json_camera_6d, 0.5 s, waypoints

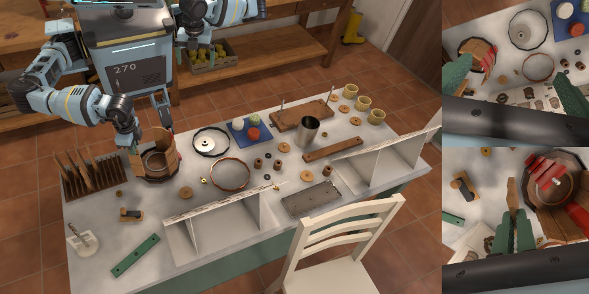R -316 12 1082, -3 63 78, 9 -77 63, 6. L -93 -314 1107, -3 63 77, 99 11 -5, 110. Base. Camera 1094, 3 -63 -78
{"right": {"position": [-0.316, 0.012, 1.082], "rotation": [-0.996, -0.086, 0.030, 0.086, -0.774, 0.627], "gripper": 0.006}, "left": {"position": [-0.093, -0.314, 1.107], "rotation": [0.121, -0.766, 0.632, 0.992, 0.111, -0.055], "gripper": 0.110}, "base": [0.000, 0.000, 0.000]}

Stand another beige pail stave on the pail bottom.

{"right": {"position": [-0.226, 0.014, 1.105], "rotation": [-0.889, 0.341, -0.305, -0.457, -0.697, 0.552], "gripper": 0.000}, "left": {"position": [-0.093, -0.313, 1.107], "rotation": [0.121, -0.766, 0.631, 0.992, 0.112, -0.054], "gripper": 0.110}, "base": [0.000, 0.000, 0.000]}
